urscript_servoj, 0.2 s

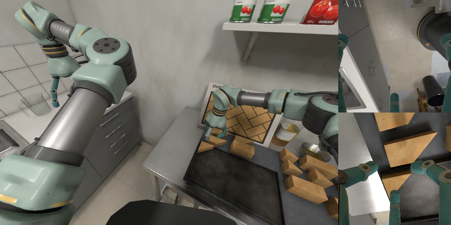R joints 98 25 -113 81 -104 86 2, 573 -150 133, 0 0 -100, -90 -44 0, 58, tips 0 -37 146, 32 18 147, -32 19 146. L joints 111 -10 83 81 -63 -129 62, 485 435 379, 0 0 -100, 0 -100 0, 142, tips 0 82 147, 71 -41 147, -71 -41 147. Torso joints 486. Base. Camera 113 13 633, 77 11 -63, 14 -99 0
servoj([1.7189, 0.4311, -1.9692, 1.4053, -1.8124, 1.5020, 0.0288]) # right
rq_move(150) # right
set_thumb([0.000, -0.037, 0.146]) # right
set_index([0.032, 0.018, 0.147]) # right
set_middle([-0.032, 0.019, 0.146]) # right
servoj([1.9392, -0.1723, 1.4509, 1.4133, -1.0916, -2.2589, 1.0829]) # left
rq_move(0) # left
set_thumb([0.000, 0.082, 0.147]) # left
set_index([0.071, -0.041, 0.147]) # left
set_middle([-0.071, -0.041, 0.147]) # left
set_torso([0.486])
set_base([0.000, 0.000, 0.0000])

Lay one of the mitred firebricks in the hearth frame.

servoj([1.7212, 0.4234, -1.9864, 1.3539, -1.7872, 1.4969, -0.2590]) # right
rq_move(147) # right
set_thumb([0.000, -0.038, 0.146]) # right
set_index([0.032, 0.019, 0.147]) # right
set_middle([-0.033, 0.019, 0.146]) # right
set_base([0.000, 0.000, 0.0003])
